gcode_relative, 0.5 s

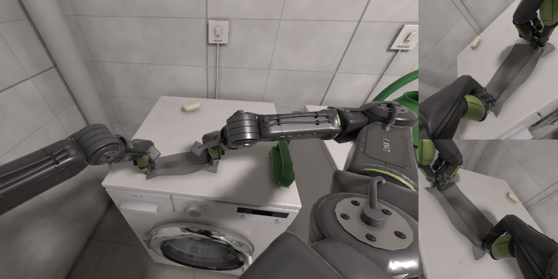R 393 -299 32, 1 0 -100, 99 -17 1, 0, tips 15 40 125, 22 51 126, 5 51 126, -13 47 121, -28 49 110. L 486 -125 32, 0 0 -100, -68 74 0, 0, tips 16 -42 123, 23 -53 126, 4 -45 122, -13 -47 122, -28 -49 109. Camera 88 -53 469, 59 -46 -66, -61 -79 0

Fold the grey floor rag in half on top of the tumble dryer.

T1 G91 G1 X-13.6 Y7.8 Z80.7 A3.4 B6.6 C0.1 S0.0
T2 G91 G1 X-12.4 Y7.0 Z80.5 A3.4 B6.4 C0.3 S0.0
